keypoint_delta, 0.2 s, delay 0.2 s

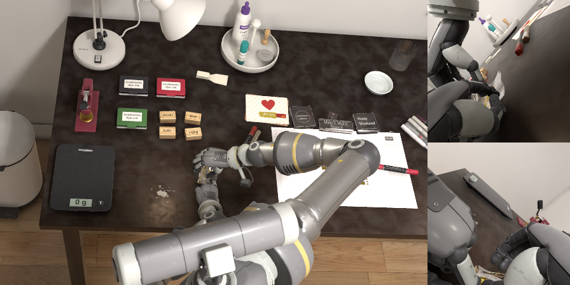R 162 1567 958, -28 96 5, -95 -28 16, 21, tips 13 22 105, 18 56 105, 3 56 105, -11 56 102, -23 58 92. L 180 1610 899, -9 93 35, 1 35 -94, 0, tips 27 -65 80, 24 -93 101, 5 -33 54, -8 -32 50, -18 -32 46. Camera 2360, 10 82 56, 99 -12 0

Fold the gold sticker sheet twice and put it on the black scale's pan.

R507501498489499502483491505t500499500i500500500m500501500r500500500l500500500 L500502501499500498499500498t500500500i499505502m499500500r500500500l500501501
